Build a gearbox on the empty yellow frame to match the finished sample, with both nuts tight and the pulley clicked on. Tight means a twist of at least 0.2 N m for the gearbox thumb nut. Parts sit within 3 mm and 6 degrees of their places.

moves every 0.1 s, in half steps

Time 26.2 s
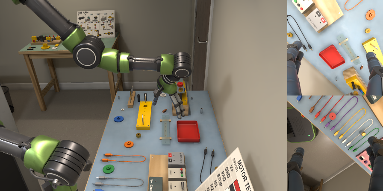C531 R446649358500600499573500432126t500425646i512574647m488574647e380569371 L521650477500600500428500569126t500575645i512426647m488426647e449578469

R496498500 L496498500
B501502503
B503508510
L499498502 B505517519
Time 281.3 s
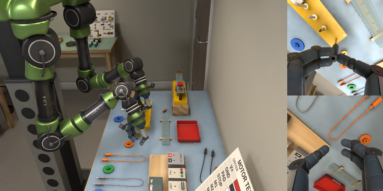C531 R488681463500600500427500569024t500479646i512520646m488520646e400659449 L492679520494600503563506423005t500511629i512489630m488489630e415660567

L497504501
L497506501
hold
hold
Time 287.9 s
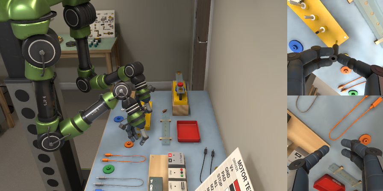C531 R488681463500600500427500569024t500479646i512520646m488520646e400659449 L492684520493600507563510423006t500512629i512489630m488489630e415660567

L500500500t500497499
hold
L499500502m500504498
L499502502
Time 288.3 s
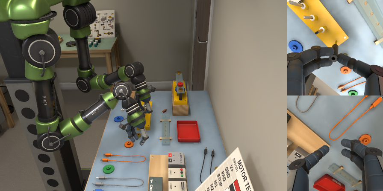C531 R488681463500600500427500569024t500479646i512520646m488520646e400659449 L493684520493600507563510423006t500512629i512489630m488489630e415660567

hold
L497502501
hold
hold
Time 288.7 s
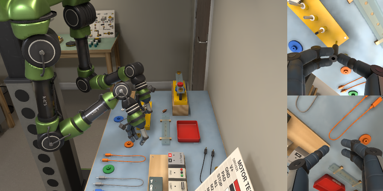C531 R488681463500600500427500569024t500479646i512520646m488520646e400659449 L493684520493600507563510423006t500512629i512489630m488489630e415660567

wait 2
L498500499
L498504499
L498510499
L497512501
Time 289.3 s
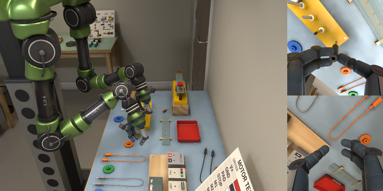C531 R488681463500600500427500569024t500479646i512520646m488520646e400659449 L493686520493600507563510423006t500512629i512489630m488489630e414660567

L497512501
L497512501
L498512499
L498512499
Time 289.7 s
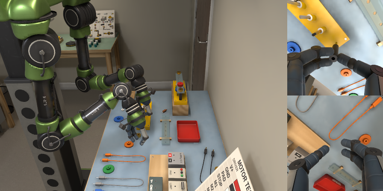C531 R488681463500600500427500569024t500479646i512520646m488520646e400659449 L492688520493600507563510423006t500512629i512489630m488489630e413660568

L498512499
L497512501
L497512501
L497512501
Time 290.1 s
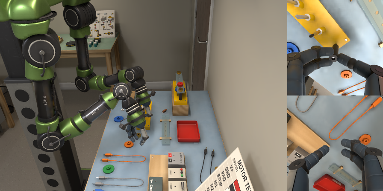C531 R488681463500600500427500569024t500479646i512520646m488520646e400659449 L492690520493600507563510423006t500512629i512489630m488489630e413659568

L498512499t500496498
L498512499
L498512499i500503499
L498512499
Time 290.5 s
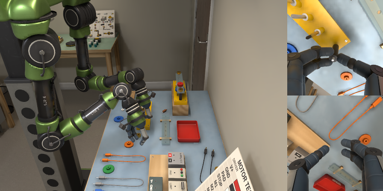C531 R488681463500600500427500569024t500479646i512520646m488520646e400659449 L492692520493600507563510423005t500511629i512489630m488489630e412659569

L498512499
L497512501
L497512501i500503498
hold
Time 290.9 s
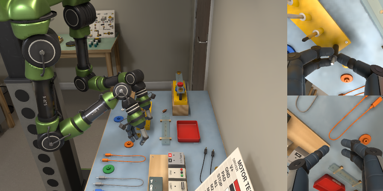C531 R488681463500600500427500569024t500479646i512520646m488520646e400659449 L492695520493600507563510423005t500511629i512489630m488489630e411659569

hold
hold
hold
Lt500498499i500501499m500502499
Lt500501500i500499500m500499500
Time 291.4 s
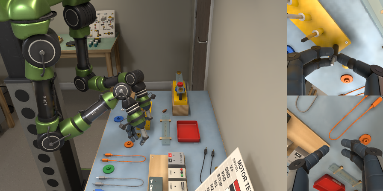C531 R488681463500600500427500569024t500479646i512520646m488520646e400659449 L492695520493600507563510423006t500511629i512489630m488489630e411659569

Lt500502500i500498500m500498500
Lt500503500i500497500m500497500
Lt500504500i500496500m500496500
Lt500507500i500493500m500493500
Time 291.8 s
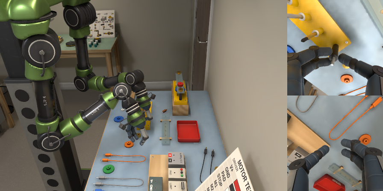C531 R488681463500600500427500569024t500479646i512520646m488520646e400659449 L492695520493600507563510423013t500515630i512486630m488485631e411659569

L500498500i500495500m500495500
hold
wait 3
Rt500499500i500501500m500501500
Rt500489503i500510503m500511503
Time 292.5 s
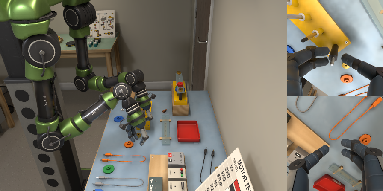C531 R488681463500600500427500569025t500478646i512521646m488520646e400659449 L492695520493600507563510423022t500520630i512481630m488481631e411659569

Rt500471505i500526505m500526505
Rt500459502i500542502m500543502
Rt500461498i500543498m500543498
Rt500472495i500530495m500530495
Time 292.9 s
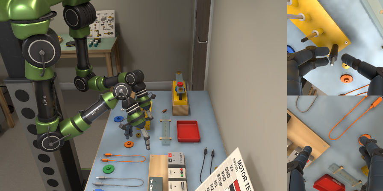C531 R488681463500600500427500569112t500436649i512565650m488565650e400659449 L492695520493600507563510423022t500520630i512481630m488481631e411659569

Rt500484496m500515496
hold
hold
R497498503t500506500i500495500m500495500 L498480499
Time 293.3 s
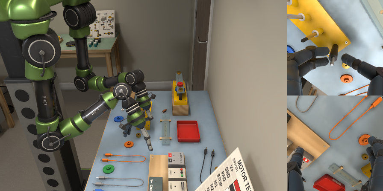C531 R488681463500600500427500569126t500425646i512573647m488574647e400659449 L492695520493600507563510423022t500520630i512481630m488481631e411659569

R494500508t500512500i500488500m500488500 L498458499
R492500514t500511500i500488500 L498426499498500499500
R490502517t500510499i500489499m500490499 L500408504498498499500
R487502518t500511499i500489499m500490499 L508412530499490497500
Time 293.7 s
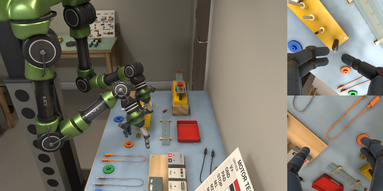C531 R487681465500600500427500569103t500439646i512558647m488559647e400659448 L493682520494600506564509423022t500520630i512481630m488481631e414660568

R487502518t500511500i500489500m500489500 L517432560501482498500
R487502518t500512500i500488500m500488500 L524458589501474498500
R488502521t500513497i500487495m500488497 L529476603501470498500
R488502521t500512493i500488491m500488493 L529488612503466497500
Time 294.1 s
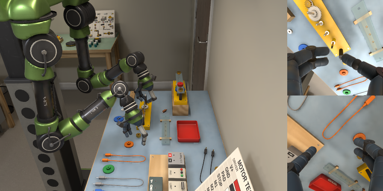C531 R485682469500600500427500569072t500455644i512542644m488544645e400659447 L497675535494600505575508434022t500520630i512481630m488481631e415660566

R487502520t500513487i500486485m500487487 L530492614503466497500
R487502520t500512487i500488489m500488487 L527494615503466497500
R487502520t500511491i500489493m500489491 L524494614503468497500
R488504521t500511496i500490498m500490496 L518494616503470497500
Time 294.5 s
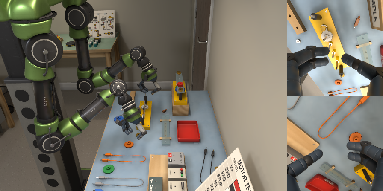C531 R483682472500600500427500569042t500469631i512528631m488529631e400659446 L502674555495600505587507450022t500520630i512481630m488481631e415660564

R488504521t500509498m500491498 L513494618503472497500
R488504521t500506499i500494499m500494499 L508496620502472496500
R489502519t500506500i500495500m500495500 L503498620502474496500
R487502518t500505500i500496500m500495500 L497500619503474497500
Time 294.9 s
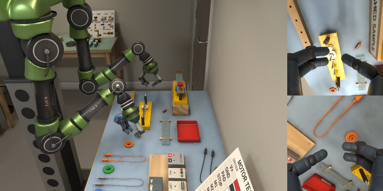C531 R481683476500600500427500569026t500478630i512520631m488521631e401659445 L504673575496600504594505465022t500520630i512481630m488481631e416660563

R487500518t500502499i500498499m500499499 L494500618503476499500
R487502518t500502500i500499500m500497500 L490500616503476499500
R488502521t500502499i500498499m500499499 L486502614501478498500
R488502521t500501500i500499500m500498500 L481502612501478498500
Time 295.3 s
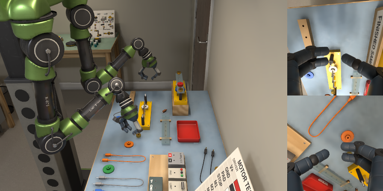C531 R480684479500600500427500569020t500481629i512518630m488519630e401659444 L502673596496600503598505479022t500520630i512481630m488481631e420660563

R488504521 L474504611503478499500
R487504518 L466500610503478499500
R487506518m500500501 L460498609503478499500
R488508517 L456498608501478498500
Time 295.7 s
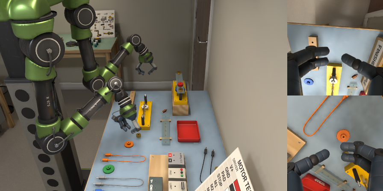C531 R478685483500600500427500569020t500481629i512518630m488518630e402659444 L497674615496600503600504492022t500520630i512481630m488481631e423660565

R488510517 L453498606501478498500
R489512515 L445498603501480498500
R489514515 L438498599503480499500
R491516511 L432498594503482499500
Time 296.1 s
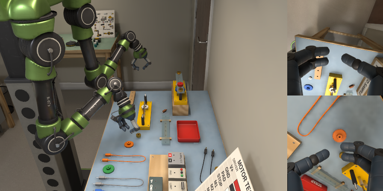C531 R476687486500600500427500569020t500481629i512518630m488518631e403659443 L487674633497600502600503505022t500520630i512481630m488481631e426660570

R491518509 L428498593503482499500
R492520508 L426500592501482498500
R495520506 L422502590500482500500
R498522505 L422500590500482500500
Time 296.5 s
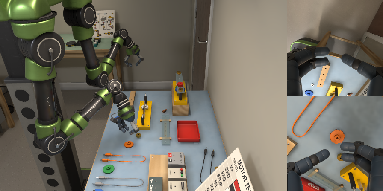C531 R475690487500600500427500569020t500481629i512518630m488518631e402659443 L475674649498600502599502515022t500520630i512481630m488481631e427659575

R498522505 L425498589500482500500
R498522504 L428498588500482500500
R497522501 L429500585502482501500
R497522501 L427500586502482501500
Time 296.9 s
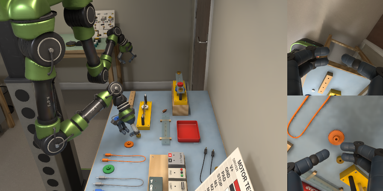C531 R475694488500600500427500569020t500481629i512518630m488518631e402659442 L462674665498600501597501526022t500520630i512481630m488481631e427658584

R498522499 L426500587501482498500
R498522499 L424500591501484498500
R499520497 L422498592500484500500
R499522497 L422498590500482500500
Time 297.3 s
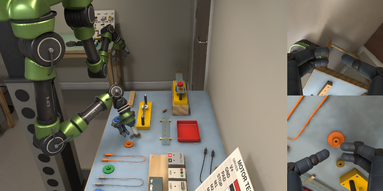C531 R475698488500600500427500569020t500481629i512518630m488518631e402658442 L449675681499600501593501536022t500520630i512481630m488481631e425655594

R499522497 L426498587500482500500
R498520499 L433500577501484498500
R498516499 L443500564502488501500
R498512499 L456500548502490501500
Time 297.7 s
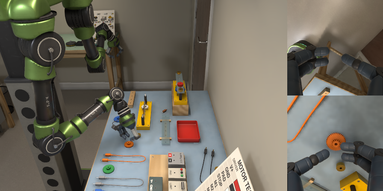C531 R475702488500600500427500569020t500481629i512518630m488518631e401658441 L438675694499600500590500544022t500520630i512481630m488481631e422650605

R499508497 L467498534500492500500
L480498520
R501502498 L490498507
hold
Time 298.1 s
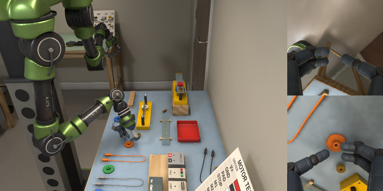C531 R475703488500600500427500569020t500481629i512518630m488518631e401658441 L435675698500600500589500546022t500520630i512481630m488481631e421649609

hold
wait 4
R499500497 L502498496
hold
hold
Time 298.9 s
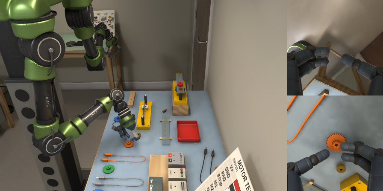C531 R475703488500600500427500569020t500481629i512518630m488518631e401658441 L435675698500600500589500546022t500520630i512481630m488481631e421649608

hold
R495506496
R494512495
R494518495
R495520498
